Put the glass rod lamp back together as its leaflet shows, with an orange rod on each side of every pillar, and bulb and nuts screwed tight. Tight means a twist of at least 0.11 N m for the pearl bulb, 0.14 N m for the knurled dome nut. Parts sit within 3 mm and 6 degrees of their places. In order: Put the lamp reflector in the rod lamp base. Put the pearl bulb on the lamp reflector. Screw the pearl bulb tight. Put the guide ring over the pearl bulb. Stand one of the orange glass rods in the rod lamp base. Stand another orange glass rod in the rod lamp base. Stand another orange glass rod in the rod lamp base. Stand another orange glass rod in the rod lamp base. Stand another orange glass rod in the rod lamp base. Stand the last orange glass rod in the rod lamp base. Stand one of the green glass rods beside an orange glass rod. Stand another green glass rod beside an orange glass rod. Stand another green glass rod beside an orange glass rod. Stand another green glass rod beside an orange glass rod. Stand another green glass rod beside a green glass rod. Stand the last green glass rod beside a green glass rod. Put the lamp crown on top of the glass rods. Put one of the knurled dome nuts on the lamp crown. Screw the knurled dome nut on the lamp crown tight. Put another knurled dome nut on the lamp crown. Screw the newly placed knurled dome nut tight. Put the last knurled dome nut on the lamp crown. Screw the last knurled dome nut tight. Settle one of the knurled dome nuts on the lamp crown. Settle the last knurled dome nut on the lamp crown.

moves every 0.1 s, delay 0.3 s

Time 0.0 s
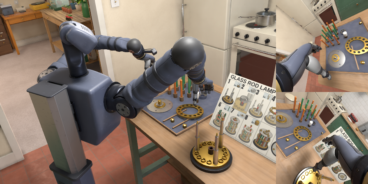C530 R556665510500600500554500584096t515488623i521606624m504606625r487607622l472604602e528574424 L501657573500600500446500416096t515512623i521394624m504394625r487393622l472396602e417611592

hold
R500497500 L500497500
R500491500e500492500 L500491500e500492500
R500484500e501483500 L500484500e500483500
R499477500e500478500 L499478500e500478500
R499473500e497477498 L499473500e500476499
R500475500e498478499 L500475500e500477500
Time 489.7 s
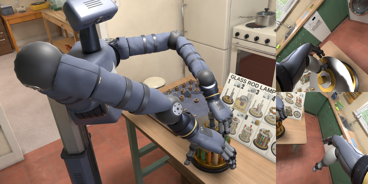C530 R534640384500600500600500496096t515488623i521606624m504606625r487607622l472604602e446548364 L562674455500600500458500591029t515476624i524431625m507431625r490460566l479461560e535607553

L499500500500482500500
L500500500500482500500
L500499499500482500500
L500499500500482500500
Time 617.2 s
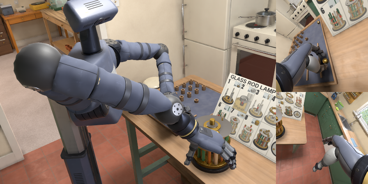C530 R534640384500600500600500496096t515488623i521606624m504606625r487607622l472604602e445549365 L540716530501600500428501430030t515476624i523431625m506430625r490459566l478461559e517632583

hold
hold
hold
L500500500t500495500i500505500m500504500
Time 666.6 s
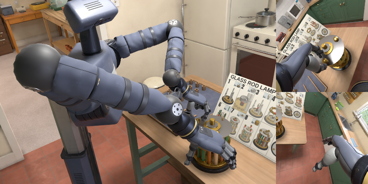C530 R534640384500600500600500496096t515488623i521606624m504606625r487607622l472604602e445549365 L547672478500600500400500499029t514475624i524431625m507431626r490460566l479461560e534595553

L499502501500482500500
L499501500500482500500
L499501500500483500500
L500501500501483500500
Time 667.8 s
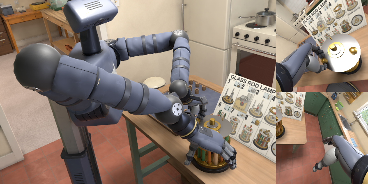C530 R534640384500600500600500496096t515488623i521606624m504606625r487607622l472604602e445549365 L547673478500600500433500426029t514475624i524431625m507431626r490460566l479461560e536601535

L500500501500482500500e499497490
L500500501500483500500e498492489
L500500500500483500500
L499500499500482501500e499502492
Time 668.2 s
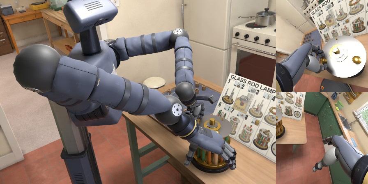C530 R534640384500600500600500496096t515488623i521606624m504606625r487607622l472604602e445549365 L546673478500600500456500410029t514475624i524431625m507431626r490460566l479461560e536598529

L500500500500482500500
L500501501500482500500e501512498
L500500500500482500500
L501500500500482500500
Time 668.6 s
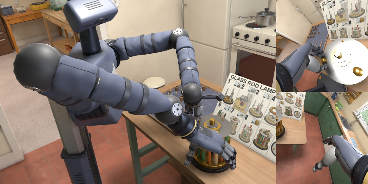C530 R534640384500600500600500496096t515488623i521606624m504606625r487607622l472604602e445549365 L547673478500600500481500402029t514475624i524431625m507431626r490460566l479461560e536597526

L500500500500482500500e501511500
L499500500500483500500
L500501501500483500500
L500501501500485500500
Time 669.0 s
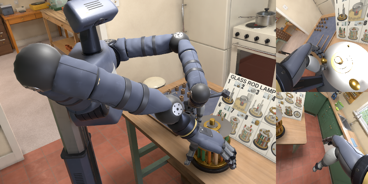C530 R534640384500600500600500496096t515488623i521606624m504606625r487607622l472604602e445548365 L547673478500600500509500400029t514475624i524431625m507431626r490460566l479461560e536603526

L500500501500487500500
L500499500500490500500
L500499500500493500500
L500500500500496500500
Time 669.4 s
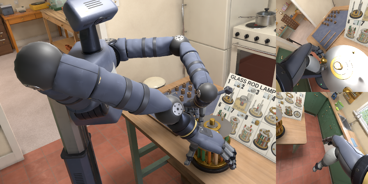C530 R534640384500600500600500496096t515488623i521606624m504606625r487607622l472604602e446548365 L547674478500600500529500404029t514475624i524431625m507431626r490460566l479461560e536605526

Le500497500
hold
hold
hold
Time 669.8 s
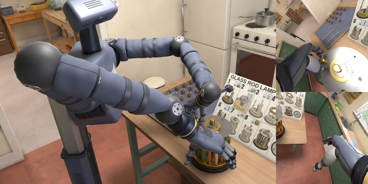C530 R534640384500600500600500496096t515488623i521606624m504606625r487607622l472604602e446548365 L547674478500600500538500408029t514475624i524431625m507431626r490460566l479461560e536605526

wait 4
Lt501494500i500505500m500506500
hold
Li500505500m500506500
Lt500500499i500505500m500506500
Lt500501500i500505500m500506500
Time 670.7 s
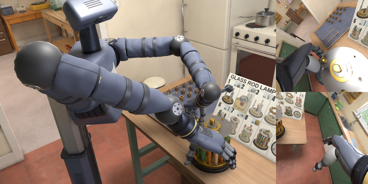C530 R534640384500600500600500496096t515488623i521606624m504606625r487607622l472604602e446548365 L547674478500600500538500408024t515473625i524433625m507433626r490460566l479461560e536605526

Li500505500m500503500
Li500505500m500500499
Li500506500
Lt500494499i499502499m499505498
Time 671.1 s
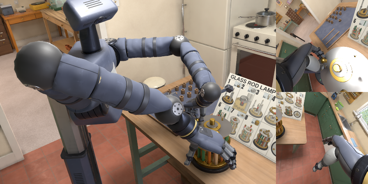C530 R534640384500600500600500496096t515488623i521606624m504606625r487607622l472604602e446548365 L547674478500600500538500408018t515472624i524440626m507439626r490460566l479461560e536605526

Lt501488497i499504498m499508498r500500497l500500498
Ll501500497
L500500500t501488496i499506497m500508497r500500497
Lt501488497r500500497l501499497e500510503
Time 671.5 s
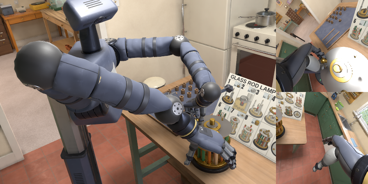C530 R534640384500600500600500496096t515488623i521606624m504606625r487607622l472604602e446548365 L547674478500600500538500408017t515472625i524442626m507439625r490460566l479461560e536605526

Lr500500497e501517505
Re498503501 L500500500500499500500i499505498l500500498e500515504
L500499500500497500500r500500497l500500498
L500499500500494500500l500500498
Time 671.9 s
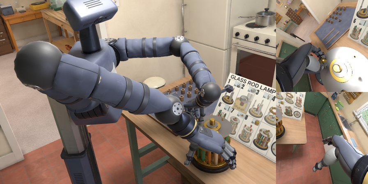C530 R534640384500600500600500496096t515488623i521606624m504606625r487607622l472604602e445549365 L547674478500600500538500408014t515470624i524442625m506441626r490460562l479461556e536609527

L500499500500491500500t500489497r500499497l500499498
L500499500500489500500l500499498
L500499500500487500500
L500499500500484500500r499499498l500499499
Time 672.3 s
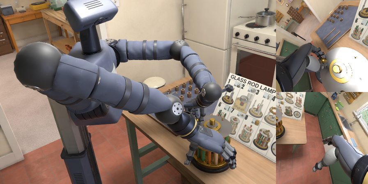C530 R534640384500600500600500496096t515488623i521606624m504606625r487607622l472604602e445549365 L547674478500600500544500410014t515470624i524442625m507441626r490460559l479460553e536611527

L499500499500483499500
L500500499500483499500
L500499500499483500500
L500499500499483500500t502488497m499509496r500498499
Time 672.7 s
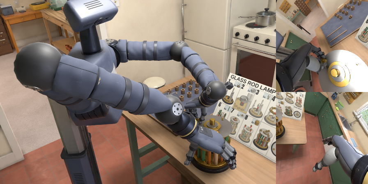C530 R534640384500600500600500496096t515488623i521606624m504606625r487607622l472604602e445549365 L547674478500600500562501422014t514470624i524442625m507440626r490459557l479459552e536613528

L500499500500483500500t502489497i498505499
L499499500500483500500
L499499500500483500500t502488497l500500499
L500499500500483500500t502489497
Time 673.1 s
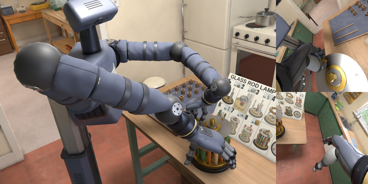C530 R534640384500600500600500496096t515488623i521606624m504606625r487607622l472604602e445549365 L547674478500600500580500440014t514470624i524442625m506440626r490457556l478459551e536614531

L500499500500483500500
L500499500500483500500
L500499500499483500500
L501500500499483500500
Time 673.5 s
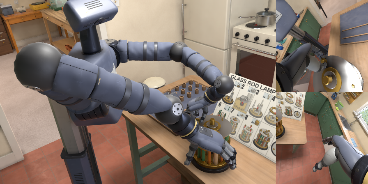C530 R534640384500600500600500496096t515488623i521606624m504606625r487607622l472604602e445549365 L546674478500600500592500460014t515470624i523442625m506441626r490457556l478459551e536615534

L501500500500483500500t501487496i499506498m500509496
L501499499500483500500t501486496i499507498m500510496
L501499499500483500500t501484495i499508497m500511495
L501499500500483500500
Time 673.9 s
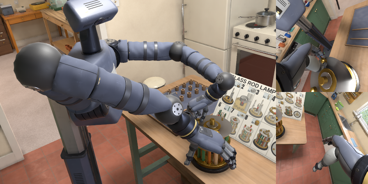C530 R534640384500600500600500496096t515488623i521606624m504606625r487607622l472604602e445549365 L546674478500600500599500488014t515470624i523442625m506441626r490456556l478459550e536617540

L501500500500482500500
L501500500500482500500i498507497
L501500500499483499500
L500500500499483499500
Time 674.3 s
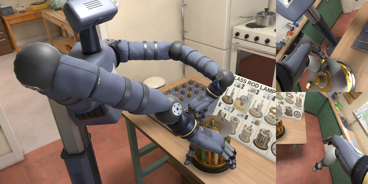C530 R534640384500600500600500496096t515488623i521606624m504606625r487607622l472604602e445549365 L546674478500600500599500514013t515470624i524442625m507441626r490456556l478459550e535618546

L500500499500483500500
L501500499500483500500
L501500499500483500500t501489497i499504499m499509496
L500500500500483500500t501488497i499505499
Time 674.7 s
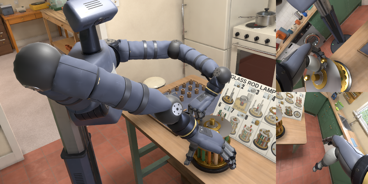C530 R534640384500600500600500496096t515488623i521606624m504606625r487607622l472604602e445549365 L546674478500600500593500536013t515470624i524442625m507441626r490456556l478459550e534618552

L501499500500483499500t501486496i499506498m499510495
L501500500500483499500t500489497i499504499m500509496
L501500500500483500500
L501500500500483500500t500487496i499505498m499510495
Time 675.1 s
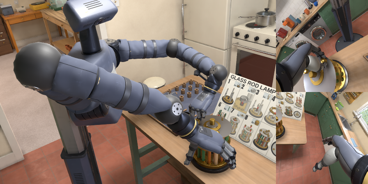C530 R534640384500600500600500496096t515488623i521606624m504606625r487607622l472604602e445549365 L546674478499600500581500559013t515470624i524442625m506441625r490456556l478459550e533619558

L501500500500483500500
L501500500500483500500t500489497i499504499m499509496
L501500500499483500500
L500499500499483499500t501488497i498505499m500509496
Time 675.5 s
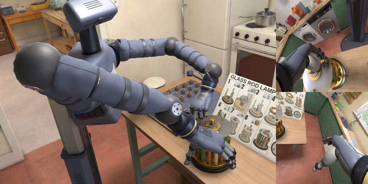C530 R534640384500600500600500496096t515488623i521606624m504606625r487607622l472604602e445549365 L546674478500600500560500580013t515470624i524442625m506441625r490456556l478459550e530618566

L500499500500483499500t501486496i498506498
L500500500500483500500t500490497i499505498m500508496
L500500501500483500500
L500499501500483500500
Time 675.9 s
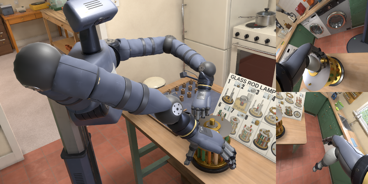C530 R534640384500600500600500496096t515488623i521606624m504606625r487607622l472604602e445549365 L546674478500600500538500593013t515470624i524442626m506441625r490456556l478459550e528617572

L500499501500483500500t501489497m500509496
L501499501500482500500i499504499
L501499501500483500500t501488497
L497499497500487500500t501486496i498506498m499510495e498507503
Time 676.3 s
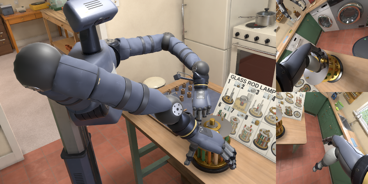C530 R534640384500600500600500496096t515488623i521606624m504606625r487607622l472604602e445549365 L546674478500600500513500599013t514470624i524442625m506441625r490456556l478459550e526614576

L494498493500492500500t501487496i498506498e494542499
L498498497500493500500t501487497i499503499m500508496e484572497
L500498499500493500500t504484496e478577490
L500498498500494499500t504482495m500508496e478569481
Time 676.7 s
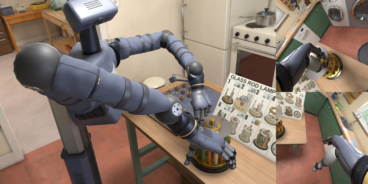C530 R534640384500600500600500496096t515488623i521606624m504606625r487607622l472604602e445549365 L546674477500600500491500600013t513471624i524444625m506442625r490456556l478459550e524620577

R498500498 L500499500500494500500t503482494i499504498e477561476
L501499501500492500500e478549476
L501499501501491500500t502483495i499505498m500510495e479540474
L500499501501492500500e482532475
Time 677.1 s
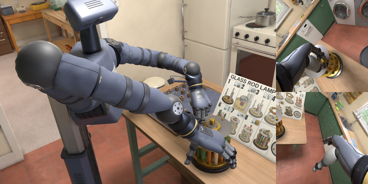C530 R534640384500600500600500496096t515488623i521606624m504606625r487607622l472604602e445549365 L547674477500600500481501598013t514471624i524443625m506443625r490456556l478459550e515650571

R500501501 L500499500500494500500e487523480
L500499500500497500500t500489497i499504499m499508496
hold
hold
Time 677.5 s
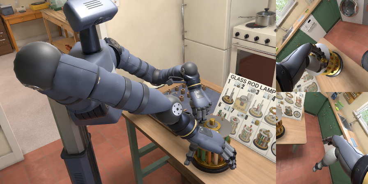C530 R534640383500600500600500496096t515488623i521606624m504606625r487607622l472604602e445548365 L547674478500600500469500595013t515470624i524442625m507442625r490456556l478459550e507665561

Lt500487497i498505499
Lt500491498i499503499m500506497
Lt500497499i500501499m500502499
L500500501t500501500i501499500m500499500
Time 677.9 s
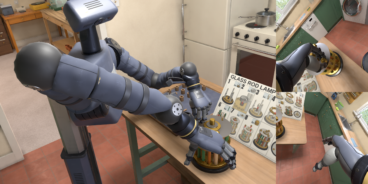C530 R534640384500600500600500496096t515488623i521606624m504606625r487607622l472604602e445548365 L547674478500600500467500594014t515471624i524441625m506442625r490456556l478459550e507665561

Lt500502500i500498500m500498500
Lt500503500i500497500m500497500
Lt500504500i500496500m500496500
Lt500505500i500490500m500491500r500501502l500500503
Lt500502500i499492500m500493500r500503504l500501503
Li499495500r500502504l501502506
Lr500502507l501501503
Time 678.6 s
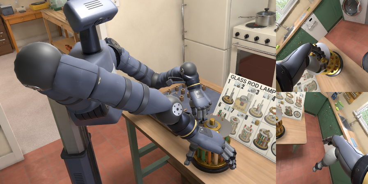C530 R534640384500600500600500496096t515488623i521606624m504606625r487607622l472604602e445548365 L547674478500600500467500594024t515475624i525436625m506436625r490457556l478459551e507665561

Ll501502503
Ll501501503
Lr500500502
Lr500500502
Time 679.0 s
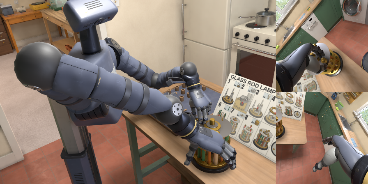C530 R534640384500600500600500496096t515488623i521606624m504606625r487607622l472604602e445548365 L547674478500600500467500594029t515476624i524431625m506431625r490460563l479460556e507665561

Ll500500501
Lt500496500i500503500m500503500l500500501
Lt500495500i500505500m500505500
Lt500495500i500505500
Lt500495500i500505500m500505500
Lt500496500i500505500m500505500
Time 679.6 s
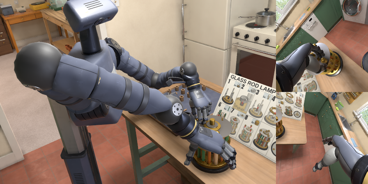C530 R534640384500600500600500496096t515488623i521606624m504606625r487607622l472604602e445548365 L547674478500600500467500594026t515474624i524432625m506433625r490460566l479462559e507665561

Lt500501500i500505500m500505500
Li500506500m500505500
Lt500496499i499502499m500501499
Lt501488497i499504498m500503498r500500498l500499499
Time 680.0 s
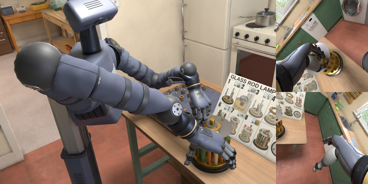C530 R534640384500600500600500496096t515488623i521606624m504606625r487607622l472604602e445548365 L547674478500600500467500594017t515470625i524438626m506439625r490460566l479461559e507665561

Lt501482495i498506497m500506497r500500497l501500497
Lt501481494i499508497m500507497
Lt501483495r500500497l501500497
Li499509497m499508496r500500497l501500497
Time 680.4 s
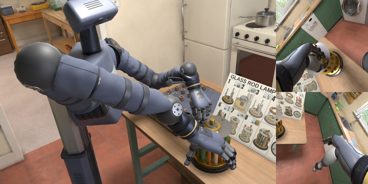C530 R534641384500600500600500496096t515488623i521606624m504606625r487607622l472604602e445548365 L547674478500600500467500594015t515470624i524440625m506440625r490460565l479461559e507665561

hold
Lm499507497r500500497l500500498
hold
L500499500500502500500
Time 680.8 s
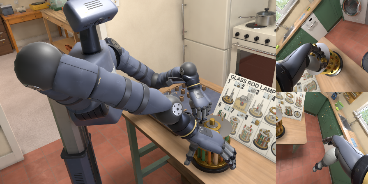C530 R534640384500600500600500496096t515488623i521606624m504606625r487607622l472604602e445548365 L547674478500600500467500594013t515469624i524440625m506441625r490460561l480461555e507665561

L500499500500505500500r500499498l500499498
L500499500500508500500
L500499500500511500500
L500499500500515500500r500499498l500499499
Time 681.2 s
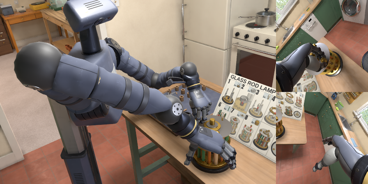C530 R534640384500600500600500496096t515488623i521606624m504606625r487607622l472604602e445548365 L547674478500600500470500596012t515468624i524441625m506441625r490460559l479461553e507665561

L500499500500517500500
L500499499500518500500
L500499499500519500500r499499499l500499500
L500499500500519500500
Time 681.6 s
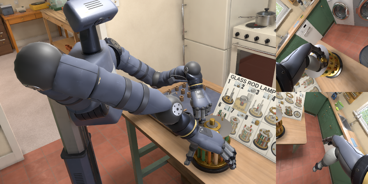C530 R534640384500600500600500496096t515488623i521606624m504606625r487607622l472604602e445548365 L547674478500600500488500599012t515468624i525441625m505441625r490459557l479460551e509663561

L500499500500519500500
L500499500500519500500
L500499500500519500500
L499499500500519500500
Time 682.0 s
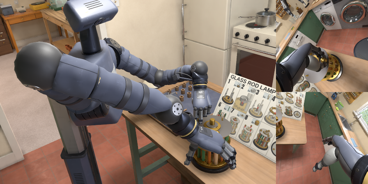C530 R534640384500600500600500496096t515488623i521606624m504606625r487607622l472604602e445548365 L547674478500600500520500598012t516468624i525441625m505441625r490458556l478459551e513660559

L499499500500519500500
L499499499500519500500
L499499500500519500500
L499499500501519500500e512485493
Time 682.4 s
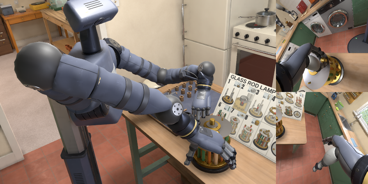C530 R534641384500600500600500496096t515488623i521606624m504606625r487607622l472604602e445548365 L547674478500600500547500588012t515468624i525441625m505441625r490458556l478459551e517656555

L499499500501519500500e514480496
L499499500500519500500e514478498
L499499501500519500500e514476498
L499499501500519500500e514475497
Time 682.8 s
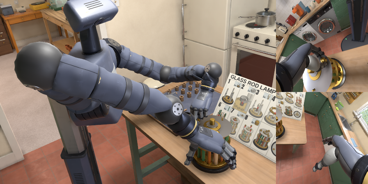C530 R534640384500600500600500496096t515488623i521606624m504606625r487607622l472604602e446548365 L547674478500600500570500571012t515468624i524441625m505441625r490458556l478459551e522650552

L499499500500519500500e513475495
L499499500500519500500e512475493
L499499500500519500500e511475491
L499499500500519500500e510475490
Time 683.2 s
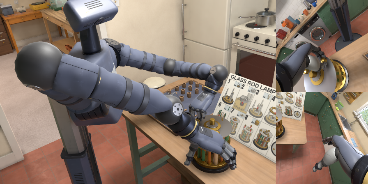C530 R534641384500600500600500496096t515488623i521606624m504606625r487607622l472604602e446548365 L547674478500600500588500548012t515468624i524441625m505441625r490458556l478459551e528640551

L499499500500519500500e509475489
L499499500500519500500e508476488
L499499500500519500500e507476487
L499498501500519500500t500483494r500499500e506476486
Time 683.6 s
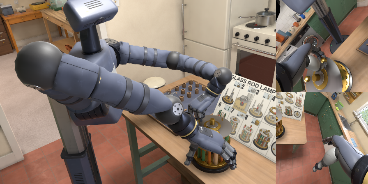C530 R534641384500600500600500496096t515488623i521606624m504606625r487607622l472604602e446548365 L547674478500600500598500521012t515468624i524441625m505441625r490458556l478459551e533629546

L500498501500519500500e504480486
L500498500500518500500e503482485
Re498503499 L500499500500518500500e503484485
L499499501500519499500e502483485
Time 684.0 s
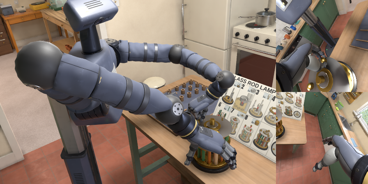C530 R534641384500600500600500496096t515488623i521606624m504606625r487607622l472604602e446548365 L547674478500600500600500492012t515468624i524441625m505441625r490457556l478458551e535619541

R500499500e499502500 L499499501501519499500
L499499500501519500500e501487487
Re498503501 L499498501500519500500e500482487
L499498501500519500500
